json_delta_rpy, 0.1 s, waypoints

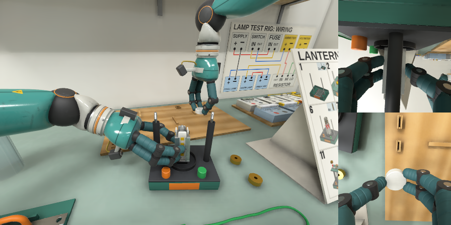R 544 -228 920, 0 0 -100, 100 8 0, 22, tips 0 -20 143, 12 20 146, -12 19 146. L 425 -106 890, -26 -89 -38, 96 -28 0, 25, tips 0 21 145, 12 -22 146, -12 -21 146. Base. Head -16 24. Camera 197 -25 1078, 88 -25 -41, -27 -96 0

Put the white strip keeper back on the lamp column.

{"right": {"position": {"x": -61.2, "y": 52.0, "z": 38.5}, "rotation": {"roll": 0.1, "pitch": 0.4, "yaw": -0.1}, "grip": 0.06, "thumb": {"thumb_x": 0.0, "thumb_y": 16.2, "thumb_z": -6.3}, "index": {"index_x": 0.0, "index_y": -13.8, "index_z": -4.5}, "middle": {"middle_x": 0.0, "middle_y": -12.3, "middle_z": -4.5}}, "left": {"position": {"x": -0.1, "y": 0.5, "z": 0.5}, "rotation": {"roll": -0.5, "pitch": 0.2, "yaw": 0.0}, "grip": 0.09, "thumb": {"thumb_x": 0.0, "thumb_y": -13.0, "thumb_z": -4.3}, "index": {"index_x": 0.0, "index_y": 10.7, "index_z": -2.5}, "middle": {"middle_x": 0.0, "middle_y": 9.7, "middle_z": -2.7}}, "base": {"forward": -0.6, "left": 0.0, "turn_left": 0.0}, "head": {"pan": 0.8, "tilt": -0.1}}
